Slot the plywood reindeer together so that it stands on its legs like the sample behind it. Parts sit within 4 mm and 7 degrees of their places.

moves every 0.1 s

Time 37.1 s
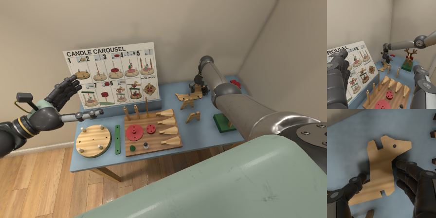C556 R557689413501600500599499489060t500460644i523536646m500538646r477538646e552599328 L435588321573507568568506427126t500576645i523426647m500426647r477426647e395622210

R501508497t500512500i500489500m500488500r500488500
Ri500494500m500489500r500488500
Rt500511500i500495500m500495500r500490500
Rt500505500i500496500m500495500r500495500
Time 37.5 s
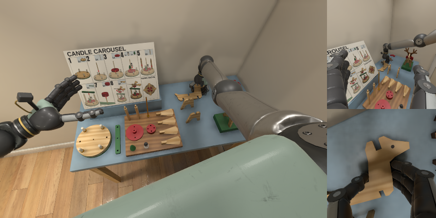C556 R557688413501600501599499490046t500465645i523527646m500529647r477531647e552596330 L435589321573507568568505427126t500576645i523426647m500426647r477426647e395622210

Rt500501500i500500501m500499500r500499500
Rt500512498i500496499m500494499r500494499
Rt500524493i500490497m500488497r500488497
Rt500533489i500486496m500484496r500483496
Rr500484496
Rt500531489i500487496m500483496r500483496
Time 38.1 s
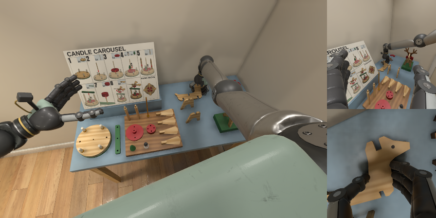C556 R557689413501600501599499489042t500468644i523524646m500527646r477529646e552596329 L435589321573507568568505427126t500576645i523426647m500426647r477426647e395622210

hold
hold
R501503495
R501498495
R500488495501500499500
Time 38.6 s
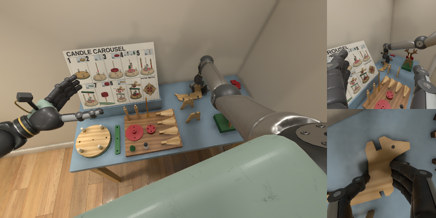C557 R557688412502600500599498489042t500468644i523524646m500527646r477529646e552599326 L435589321573507568568505427126t500576645i523426647m500426647r477426647e395622209

R499477496504500499500
R495470496508500498500
R492468495512500497500
R488468495518500496500
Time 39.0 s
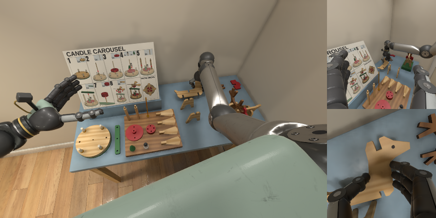C556 R554675411505599515599496489042t500468644i523524646m500527646r477529646e551613314 L435588321573507568568505427126t500576645i523426647m500426647r477426647e395622209

R486467496523500495500
R484466495526500495500e514528457
R483464495528500495500
R483464495529500495500
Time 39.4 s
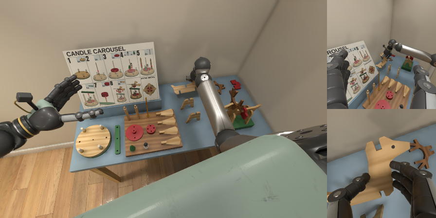C556 R548662410512587547599493487042t500468644i523524646m500527646r477529646e557626295 L435588321573507568568505427126t500576645i523426647m500426647r477426647e395622209

R482464495528499495500
R483463490525497496500
R485461483522494498500
R488459476518490501500e526504469
